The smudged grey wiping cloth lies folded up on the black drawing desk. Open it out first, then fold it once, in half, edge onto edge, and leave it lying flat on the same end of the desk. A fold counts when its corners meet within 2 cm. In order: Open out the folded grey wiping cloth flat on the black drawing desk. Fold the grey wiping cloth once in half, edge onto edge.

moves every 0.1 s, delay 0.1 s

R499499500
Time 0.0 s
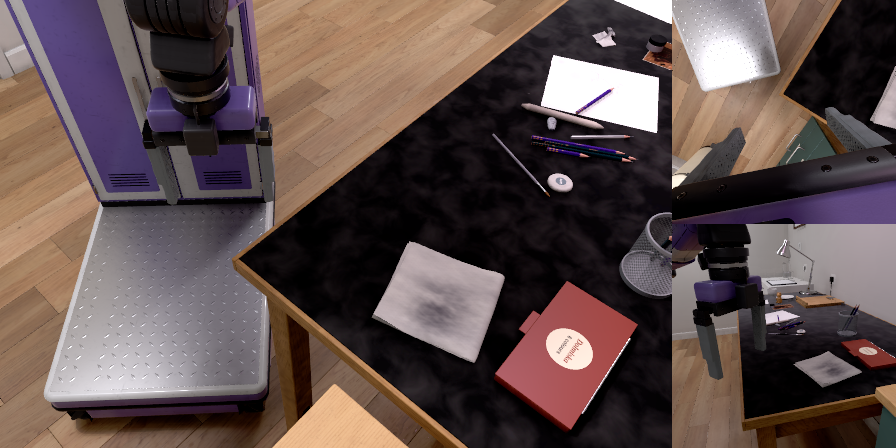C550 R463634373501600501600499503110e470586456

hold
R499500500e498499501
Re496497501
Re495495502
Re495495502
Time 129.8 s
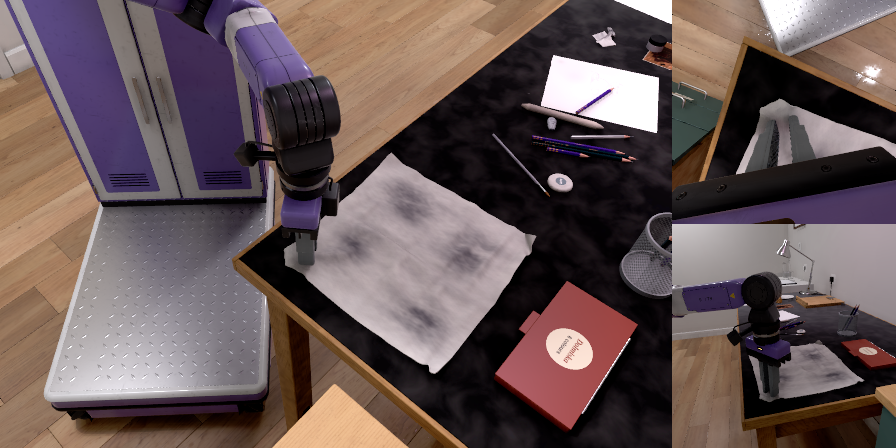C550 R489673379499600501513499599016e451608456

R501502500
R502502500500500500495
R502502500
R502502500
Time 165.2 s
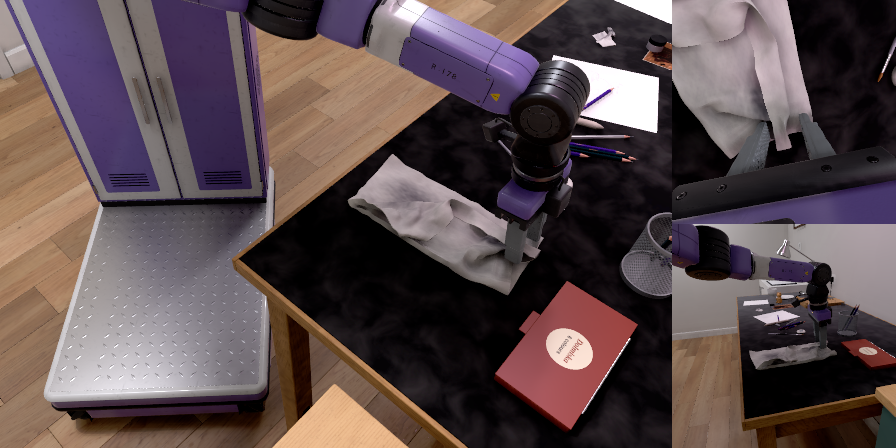C550 R572670381515599500569490572042e484585416

R507492508500500497500
R507491509500500497500
R508493510500500496500
R509496511500500495500
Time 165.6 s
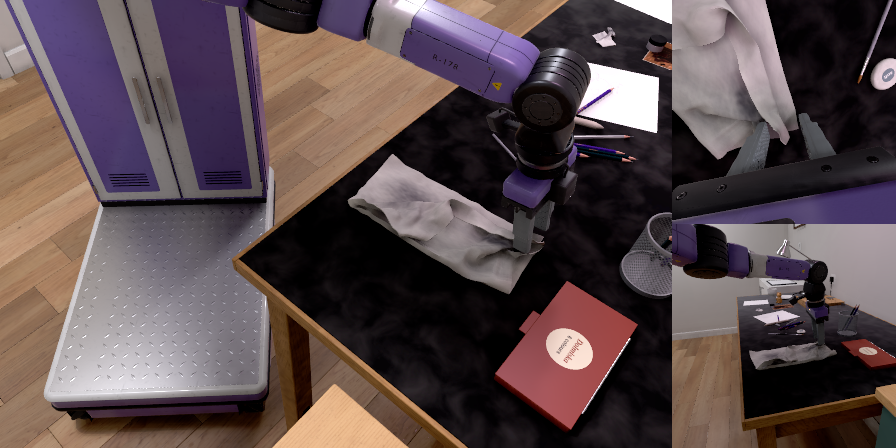C550 R575668384518598500568487572042e484584418

R510500510500500495500
R511503508500500495500
R510504504500500494500
R507503502500500495500
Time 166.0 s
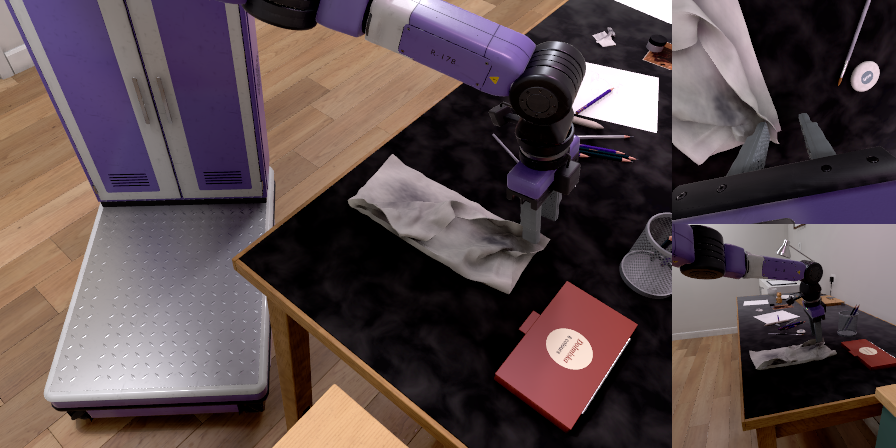C550 R580668389526597500567482572042e483585420

R503502500
R501499500500500499500
R499492500
R498484501
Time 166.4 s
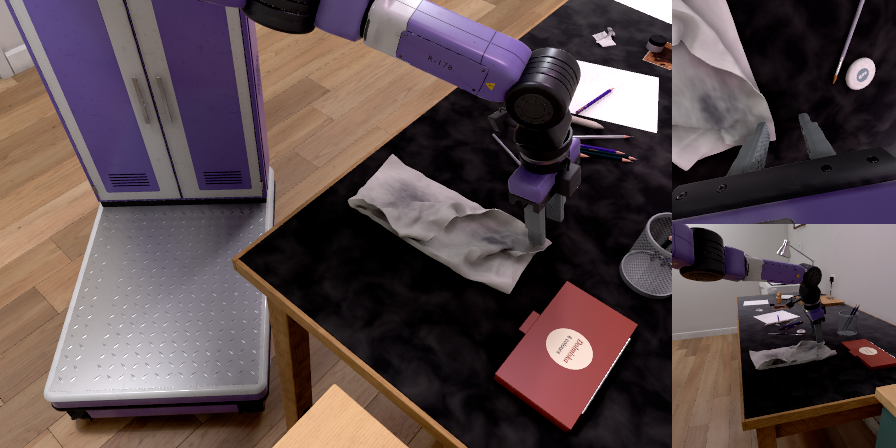C550 R582670389530595500567479572042e483586420

R494479500500499503500
R489478499500497508500
R479481500499495513500
R469486502499493516500
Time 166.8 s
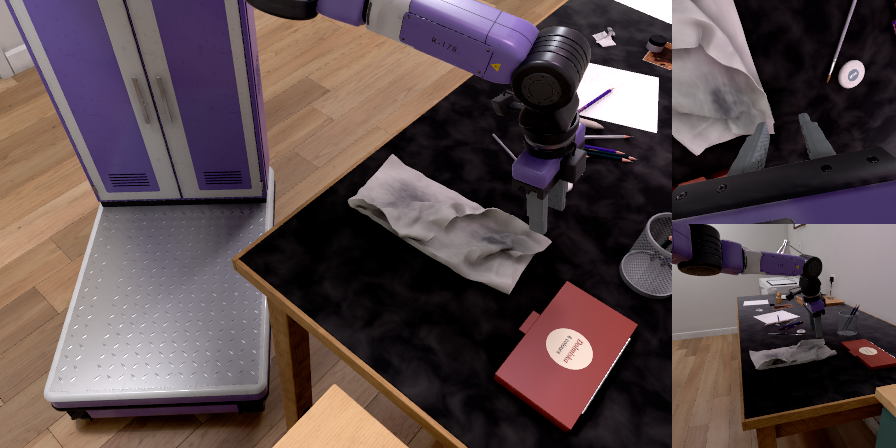C550 R581663389527596500566481573042e484582422

R464488504500491515500
R460490504500490513500
R457490506499487509500e488508530
R456491507499485505500e482513538
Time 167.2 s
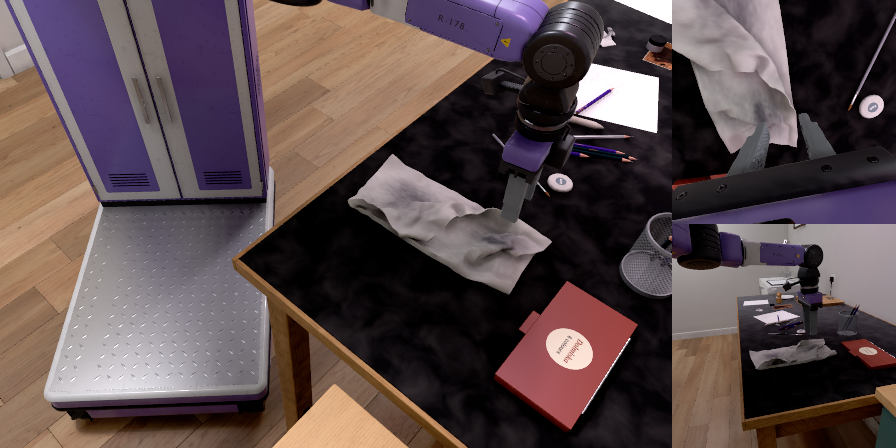C550 R565657391504600502558496581042e484579425

R470494506500490502500
R488498502500496501500
hold
hold
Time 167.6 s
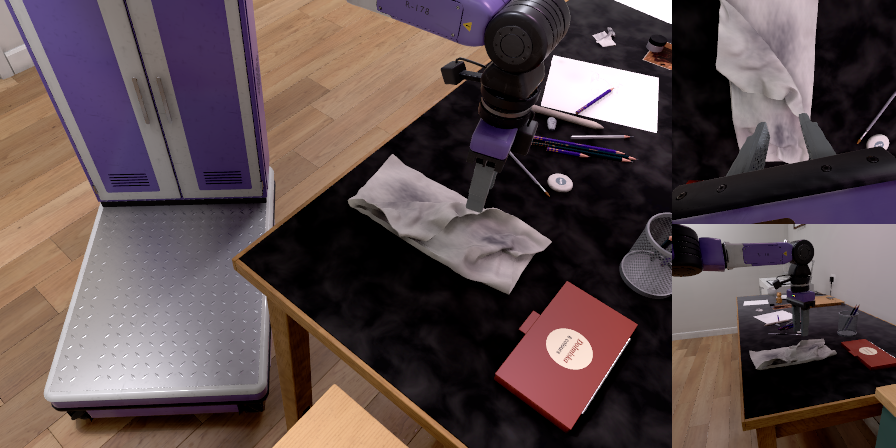C550 R554655393501600502546498589042e479583437

R495499499500493500484
R491500499500485500500
R490501499500482500500
R491501499500482500500
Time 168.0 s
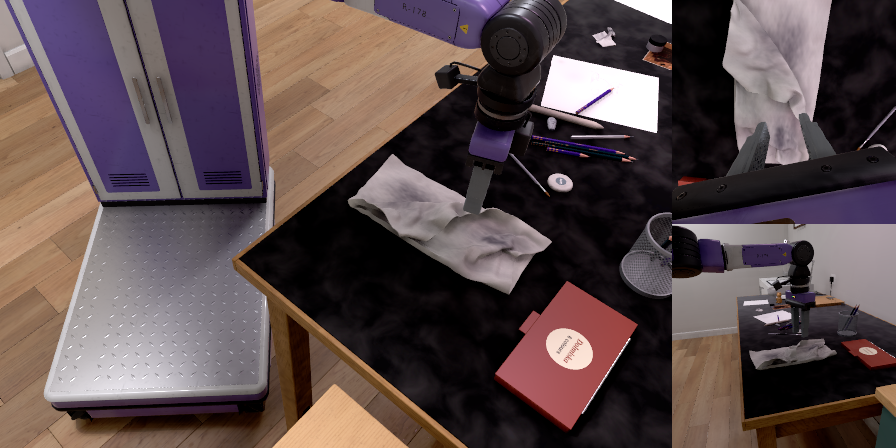C550 R552656393500600502536499593038e478584438

R490501499500482500500
R489501499500483500500
R490501498500483500500
R490501498499482500500
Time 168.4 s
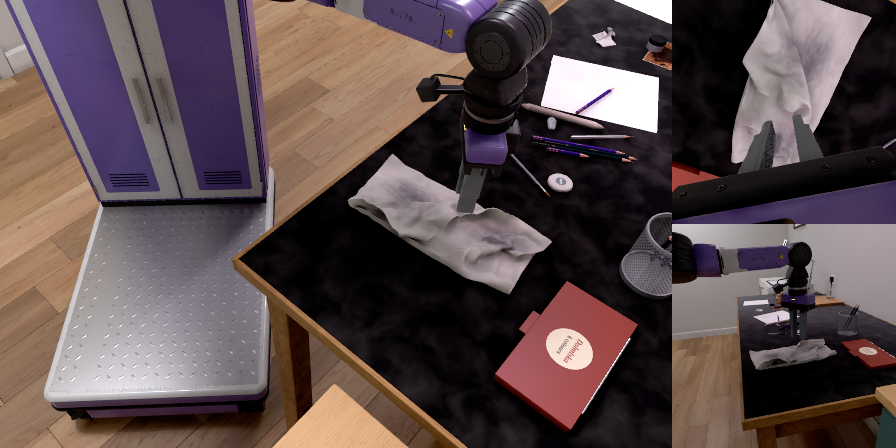C550 R548657392500600502509498600026e476587440

R489502499499482500500
R489502500500483500500
R490503499500483501500
R490504499500482501500
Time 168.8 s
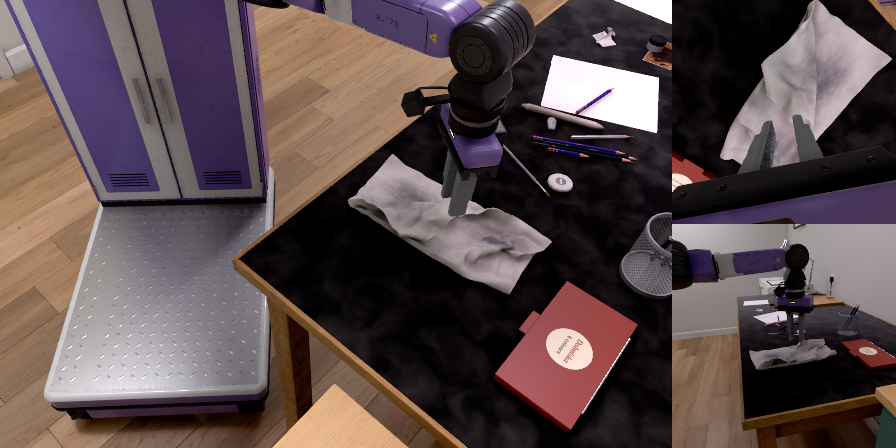C550 R543658392499600501482499598026e473591442

R490503499500482500500
R490503500500483500500
R490504500500483500500
R490504500500482500500
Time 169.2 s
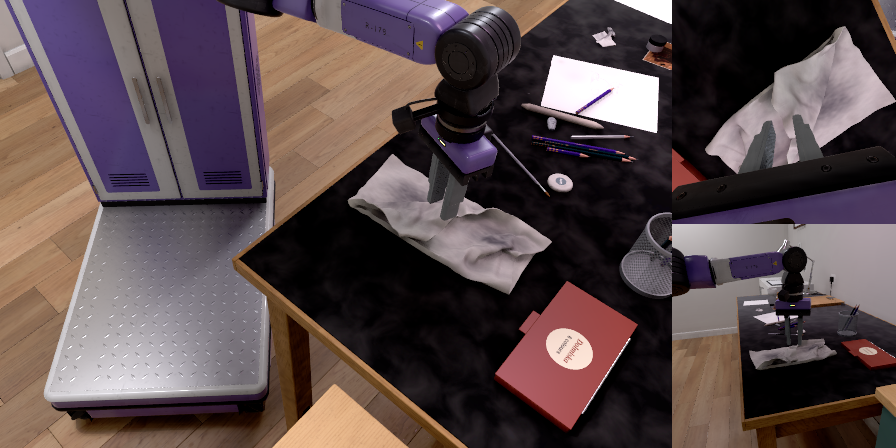C550 R539660392499600500457499590026e470595443

R490504500500482500500
R491504501500484500500
R494502501500490500500
R497500500
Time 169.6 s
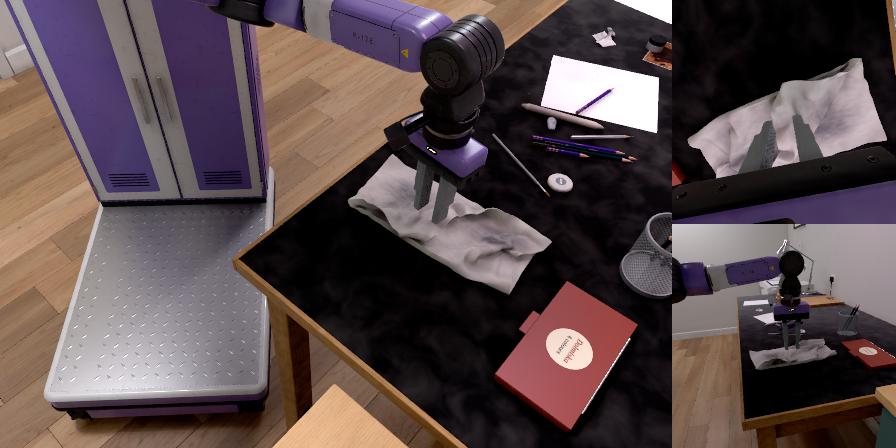C550 R535662392499600500434499576026e467599444

hold
hold
R498509501500496500500
R496519502500491500500
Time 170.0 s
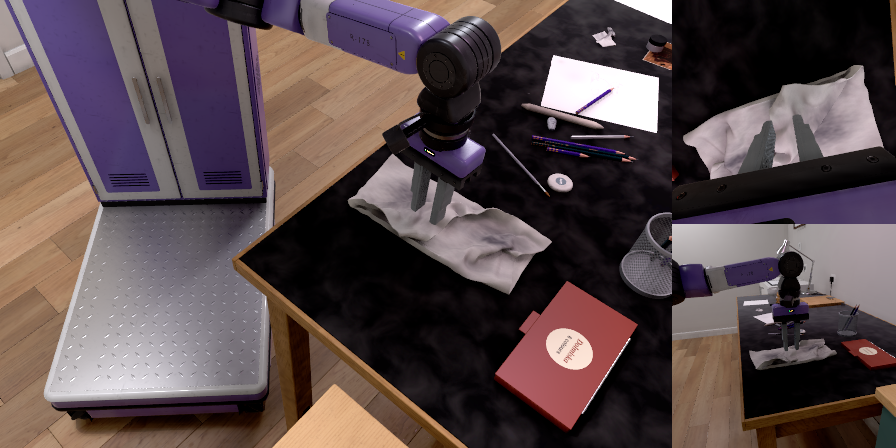C550 R534663392498600500432499573026e467600444

R496520502500493500500
R498515501
R500507501
hold
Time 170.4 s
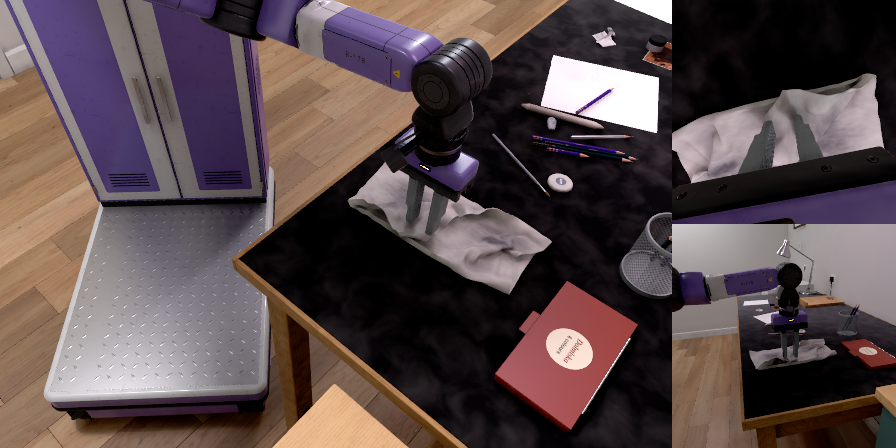C550 R534671393498600500426499567026e465604443

R499499500
hold
hold
hold
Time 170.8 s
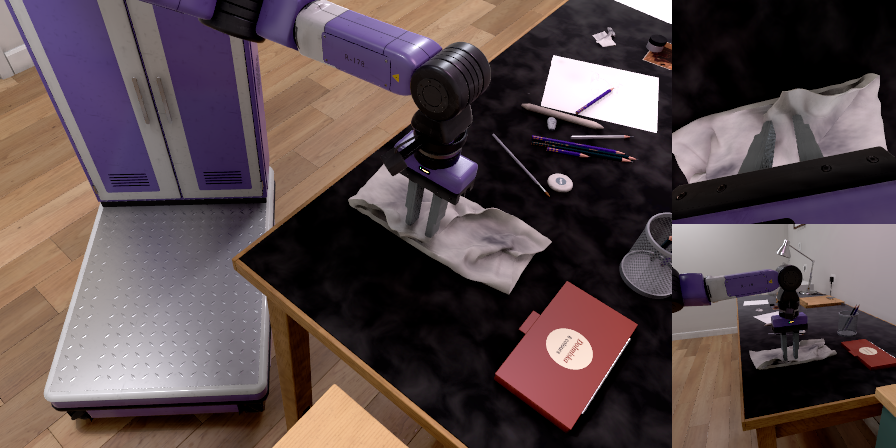C550 R534671393498600500426499567026e464604443

hold
R499500500
R499501500
R499502500
R500501500
R500501500
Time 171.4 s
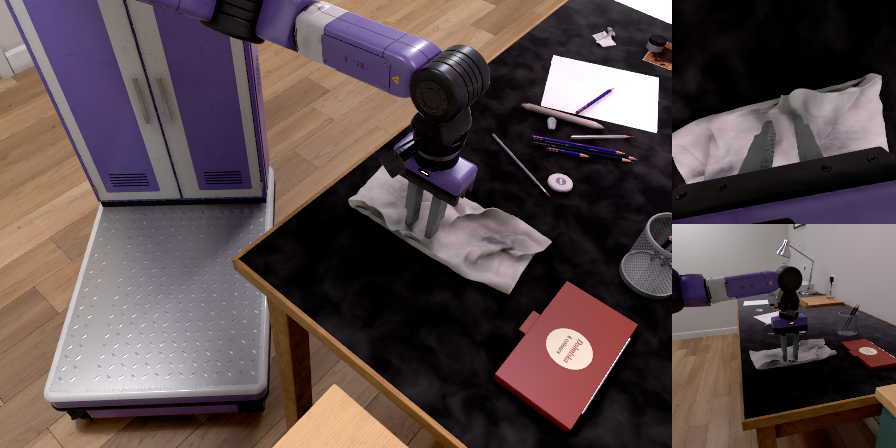C550 R533672393498600500426499567026e464604443

hold
R499501500
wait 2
R499501501500500500493
R498501501500500500490
R497501501500500500490
R497501501500500500492
